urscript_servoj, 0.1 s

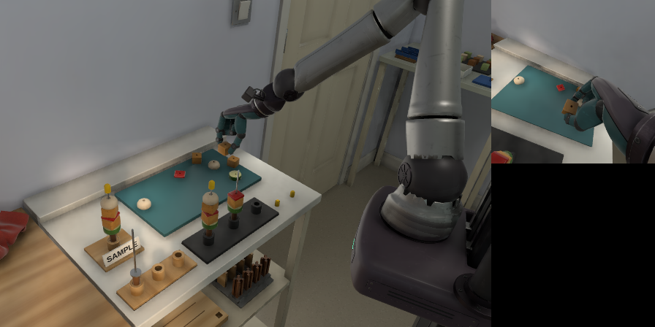R joints 61 33 46 116 -60 5 56, 534 -111 149, 11 29 -95, 94 -34 0, 13, tips 15 27 124, 15 65 125, 7 45 63, -10 43 56, -22 42 51. Torso joints 680. Camera 158 738 710, 29 -78 -55, -91 -40 9
servoj([1.0696, 0.5779, 0.8068, 2.0237, -1.0388, 0.0824, 0.9758])
rq_move(220)
set_thumb([0.015, 0.027, 0.124])
set_index([0.015, 0.065, 0.125])
set_middle([0.007, 0.045, 0.063])
set_ring([-0.010, 0.043, 0.056])
set_little([-0.022, 0.042, 0.051])
set_torso([0.680])

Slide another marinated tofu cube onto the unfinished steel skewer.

servoj([1.1633, 0.3972, 0.9672, 2.1805, -0.9649, 0.0884, 1.0383])
rq_move(255)
set_thumb([0.015, 0.039, 0.121])
set_index([0.017, 0.054, 0.122])
set_little([-0.021, 0.041, 0.051])
